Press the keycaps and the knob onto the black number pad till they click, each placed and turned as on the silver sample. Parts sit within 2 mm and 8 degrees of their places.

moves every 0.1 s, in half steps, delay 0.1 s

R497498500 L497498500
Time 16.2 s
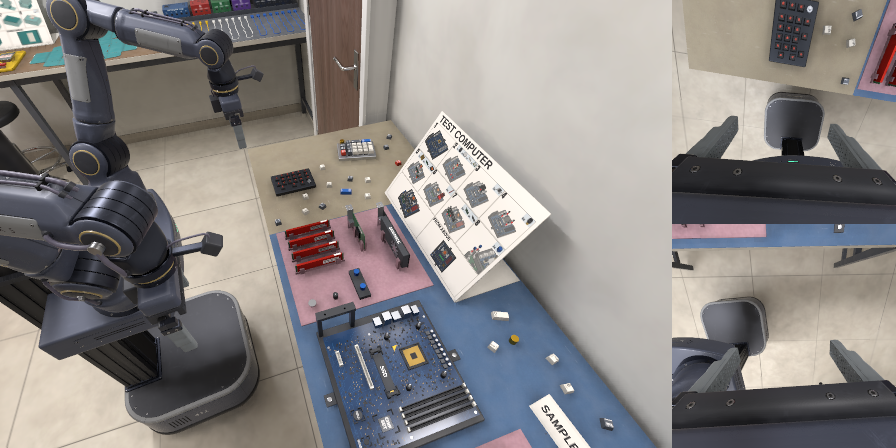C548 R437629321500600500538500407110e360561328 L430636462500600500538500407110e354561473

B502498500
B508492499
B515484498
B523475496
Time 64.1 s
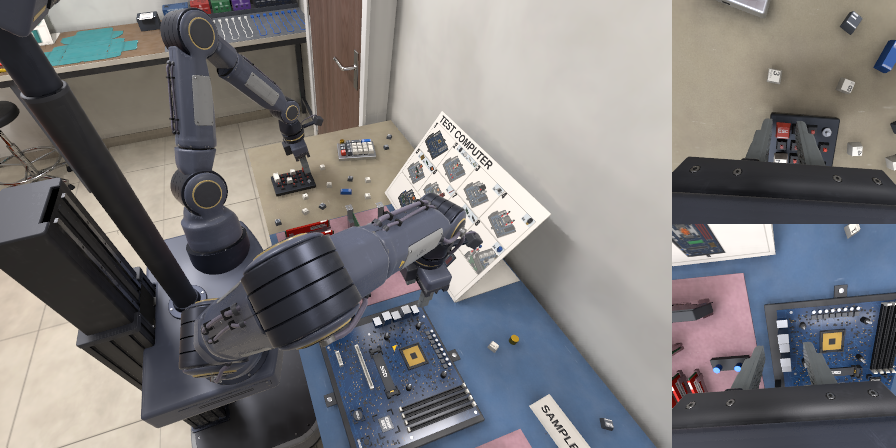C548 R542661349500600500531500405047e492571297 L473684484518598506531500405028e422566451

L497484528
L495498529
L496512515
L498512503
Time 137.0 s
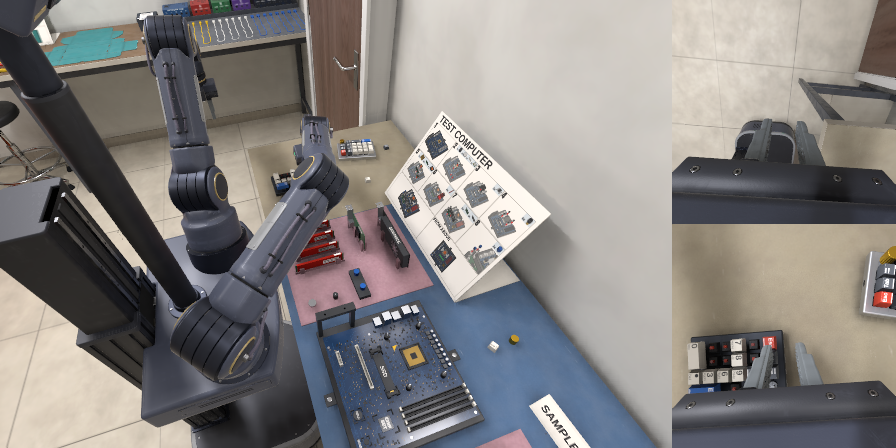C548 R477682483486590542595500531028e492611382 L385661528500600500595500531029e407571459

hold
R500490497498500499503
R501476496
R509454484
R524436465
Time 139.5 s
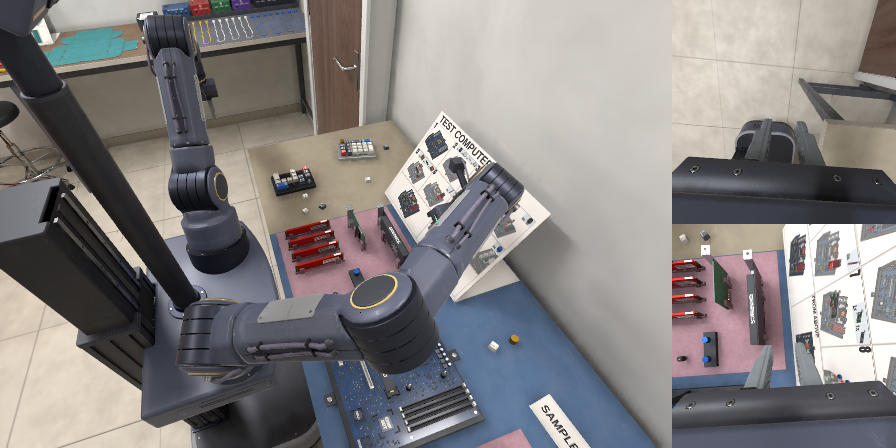C548 R562650379486590542595500531027e517596297 L385661528500600500595500531029e407571460

R587538393
R586576394498500499500
R587600393488498496500
R583598397474496491500
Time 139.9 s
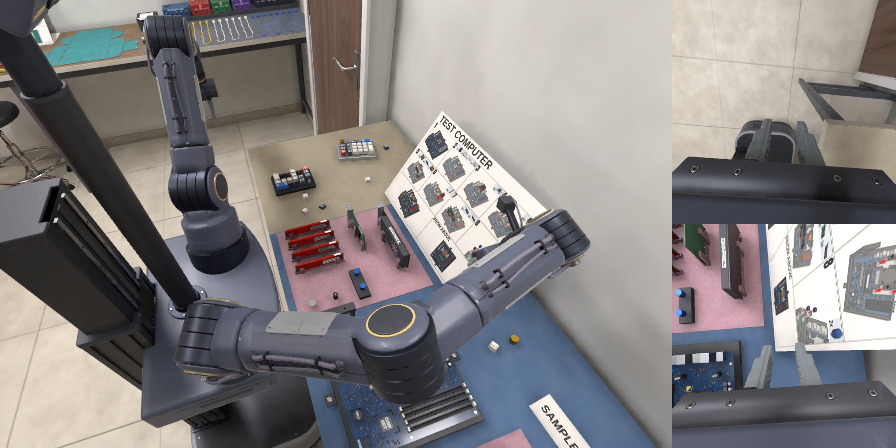C548 R579658360486590541595500531027e520604294 L385661528500600500595500531029e407571459

R577590403453492482500
R568578414440490477500
R549558442450492480500
R527546468471494488500
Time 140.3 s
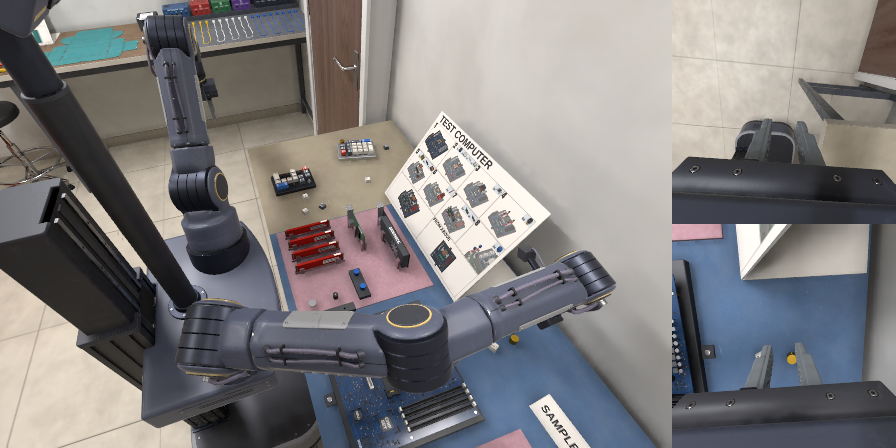C548 R595677339494599513593501536027e526613302 L386661528500600500595500531029e407571459

R511544486488498493500e508522506
R502542497
R500528500
hold
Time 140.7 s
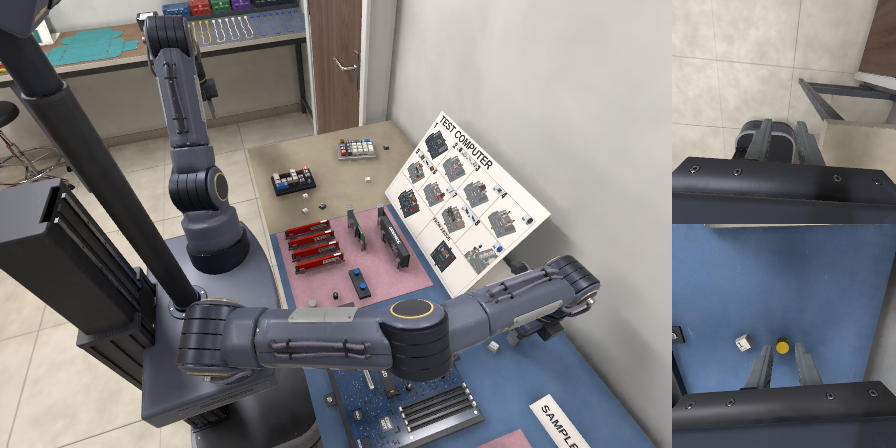C548 R599688335499600500593501538027e528618304 L386661528500600500595500531029e407571459

R498498499
hold
R498498499500500500486
hold
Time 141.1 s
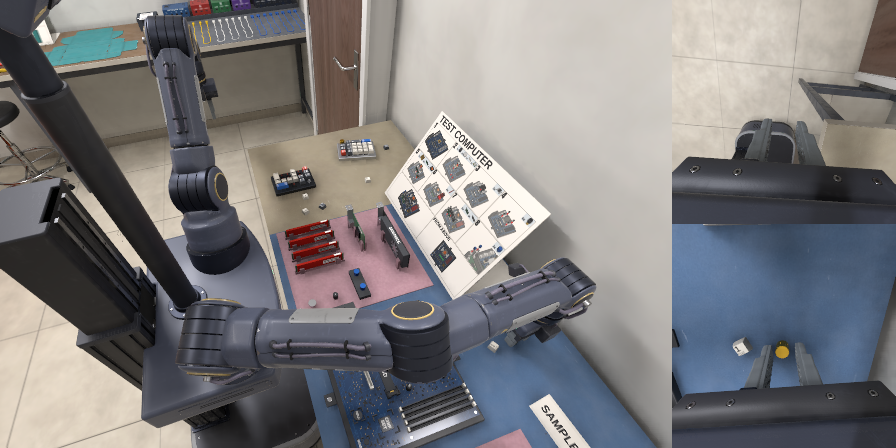C548 R599688335500600500593500538027e528618304 L385661528500600500595500531029e407571459

hold
hold
R498496499
R496478499
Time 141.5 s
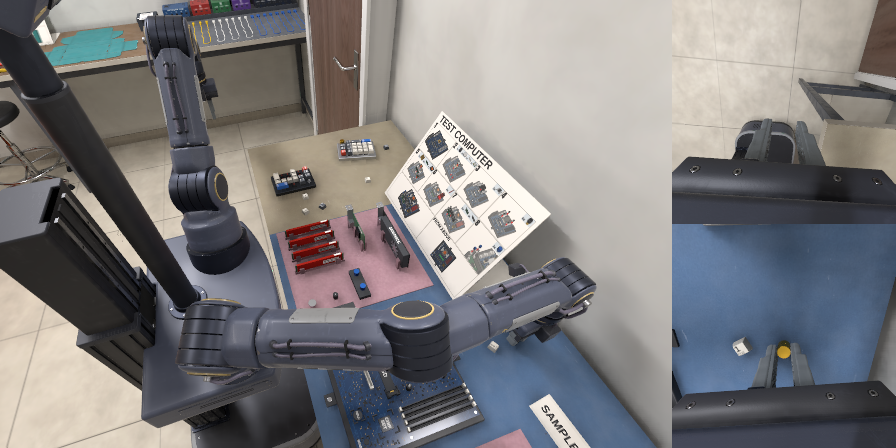C548 R599689335500600500593500538016e528618304 L385661528500600500595500531029e407571459

R492458501500500500496
R480442510500504500500
R463434522500510500500
R432420544500520500500
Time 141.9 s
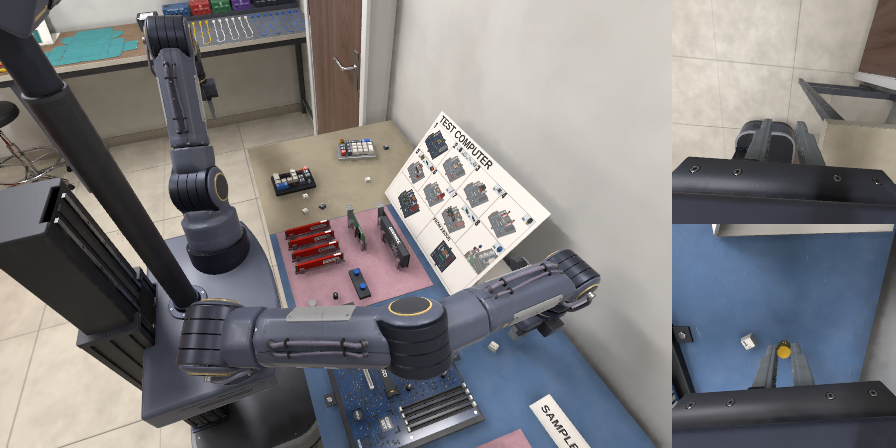C548 R596680336500600500593500536016e525610303 L386661528500600500595500531029e407571459

R404410563500528500500
R390406575500534500500e450412492
R389416576502534501500
R392448579500534503500
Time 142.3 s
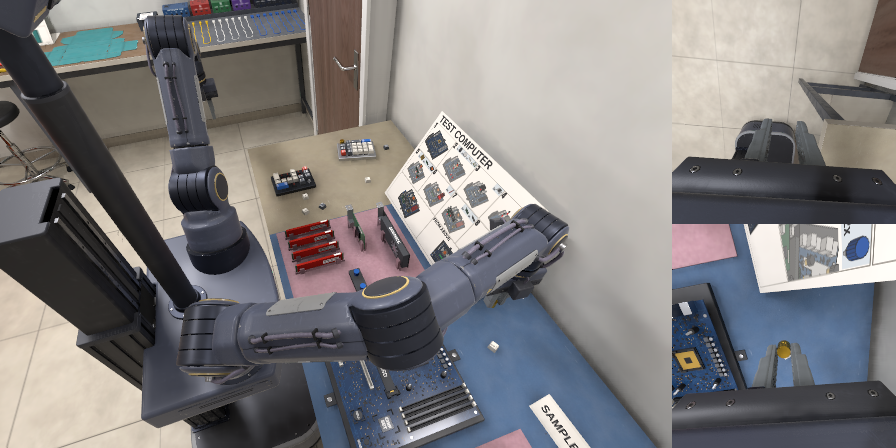C548 R577661350501600500599499516016e515591301 L385661528500600500595500531029e407571459

R394480580500534503500
R398500581500534503500
R397500585502534501500
R403498584502532501500e487480538
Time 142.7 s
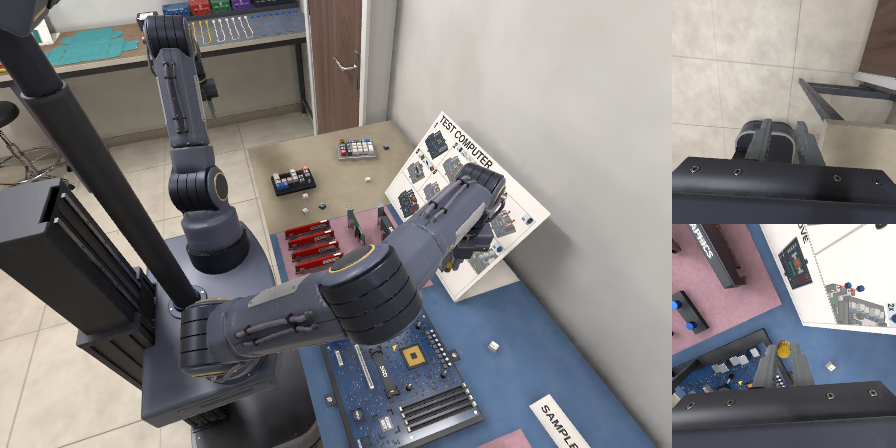C548 R555657367500600500600500491016e509583307 L385661528500600500595500531029e407571459

R405498586500534500500e489484544
R406500587500534500500e490486553
R408500588502534501500e490488560
R410498592502534501500e489492567
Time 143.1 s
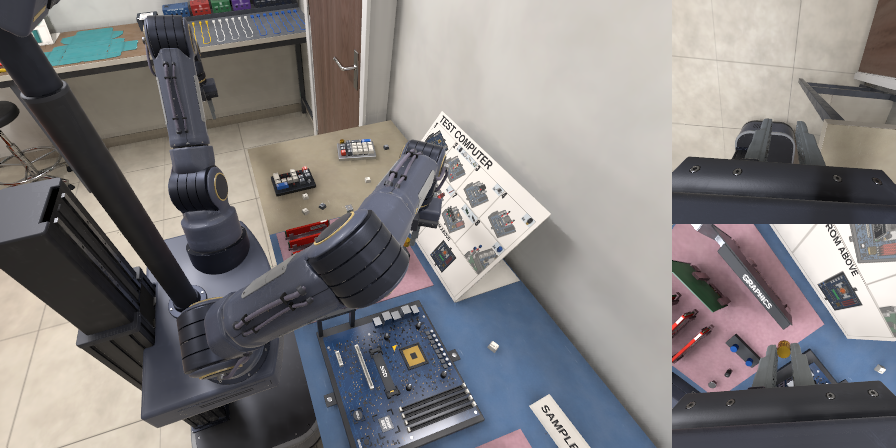C548 R536657386500600499595499467016e506579318 L385661528500600500595500531029e407571459

R410498595502534501500e489498574
R413498595500534500500
R416498594500534500500
R416498600502534501500
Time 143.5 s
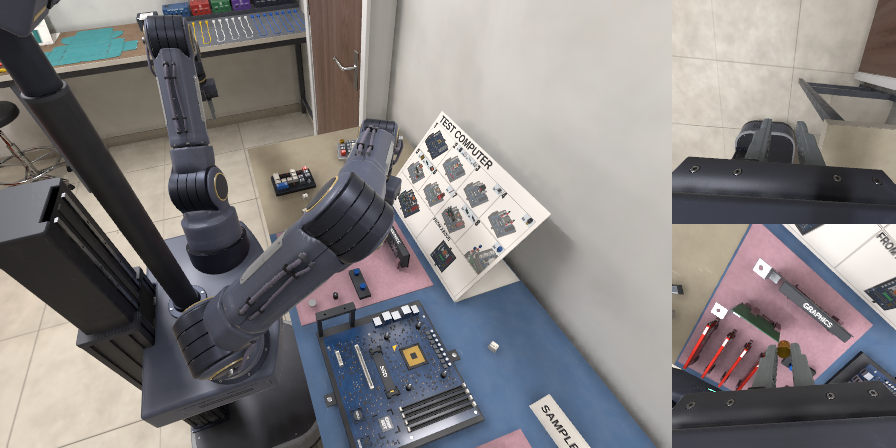C548 R517657406500600499584500445016e503579335 L385661528500600500595500531029e407571459

R421500601503534500500
R424498600501532498500
R423498605501532498500e462526599
R426498604502532501500e459534600
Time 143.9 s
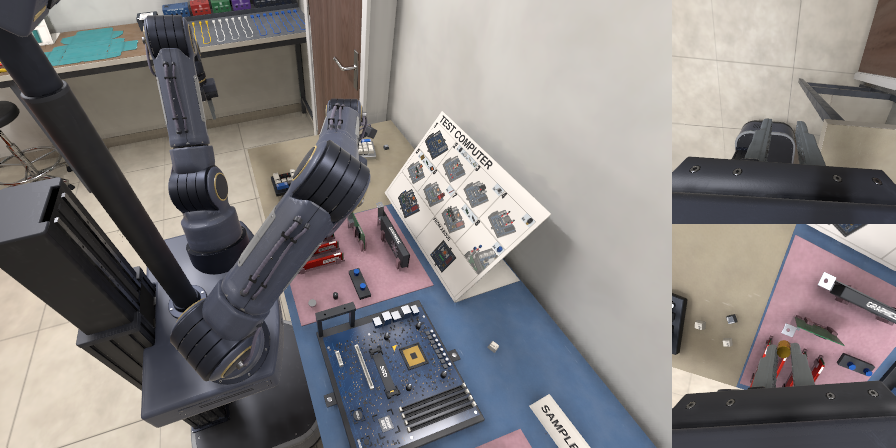C548 R502657426500600499570500428016e497581350 L385661528500600500595500531029e407571459

R429504607502534501500e451542601
R429534609501534498500e443560608
R433568608501532498500
R438580604503530500500
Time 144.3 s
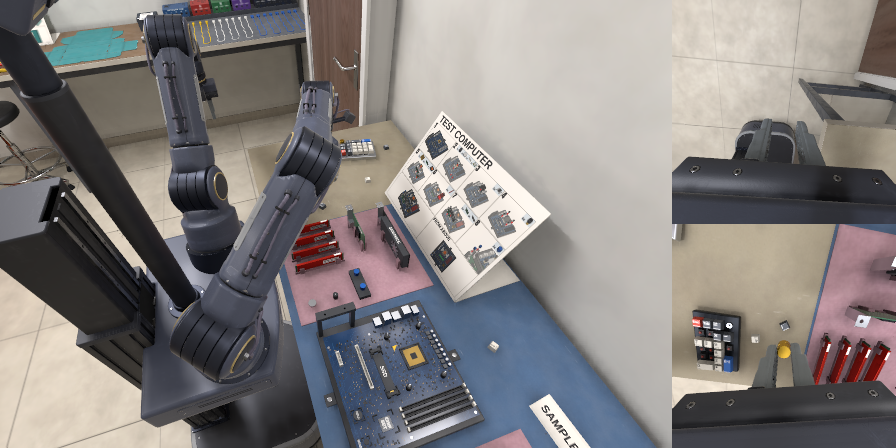C548 R487660449500600499550499414016e487591372 L385661528500600500595500531029e407571459

R447576596503528500500
R464560563503520500500
R479548534501512498500
R495524514
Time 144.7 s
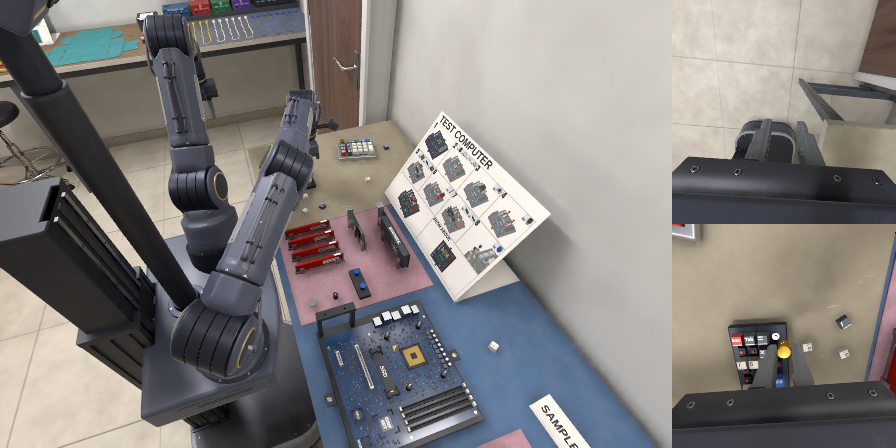C548 R476677469500600499532499405016e473612392 L385661528500600500595500531029e407571459

hold
hold
hold
R501506496
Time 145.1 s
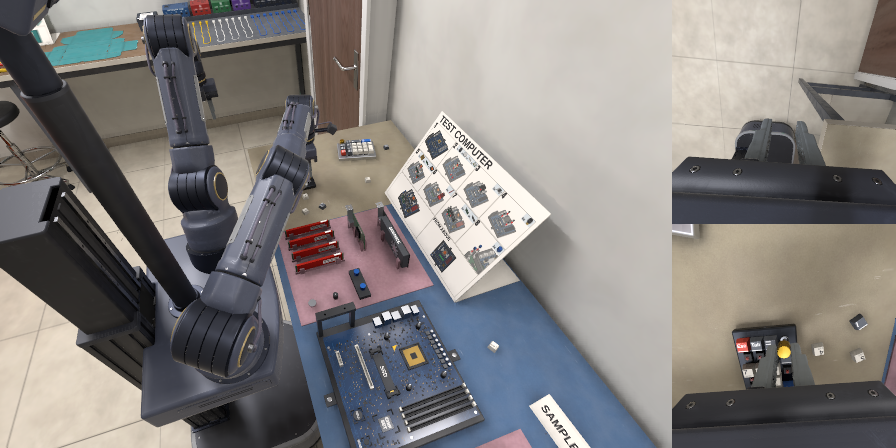C548 R475679470500600500531500405016e472613392 L385661528500600500595500531029e407571459

R502514494
R504514495
R501508496
R500504497
